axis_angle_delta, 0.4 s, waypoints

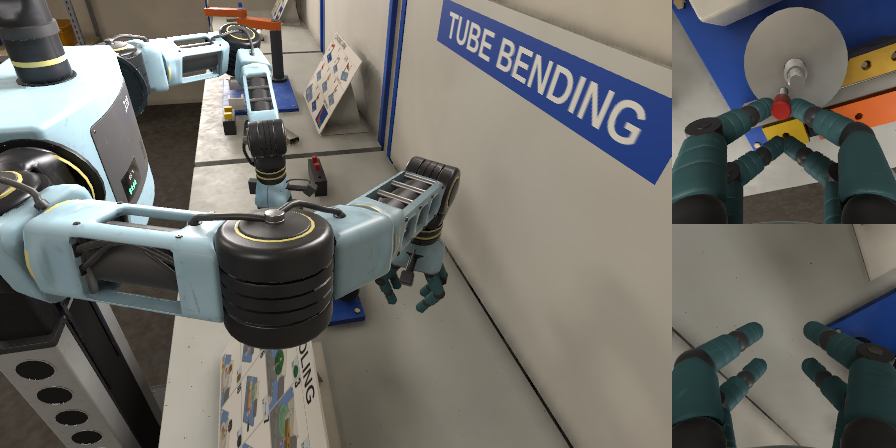R 539 -160 162, 0 0 -100, -86 52 0, 32, tips 18 -24 131, 19 24 131, -19 24 131, -19 -24 131. L 336 116 118, 2 3 -100, -34 -94 -4, 9, tips 18 11 130, 19 -15 130, -19 -5 128, -19 5 127. Base. Camera 315 -601 685, 16 77 -62, 98 -20 2

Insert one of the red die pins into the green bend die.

right position: 0.0 0.0 0.0; gripper: 3.2; thumb: 0.0 0.0 0.0; index: 0.0 0.0 0.0; middle: 0.0 0.0 0.0; ring: 0.0 0.0 0.0
left position: 0.0 0.0 -1.3; rotation: -0.39 -0.92 -0.01 0.1; gripper: 0.0; thumb: 0.0 -2.0 -1.1; index: 0.0 3.5 -2.2; middle: 0.0 2.5 -1.8; ring: 0.0 -2.5 -1.7
base: 0.0 0.0 0.0
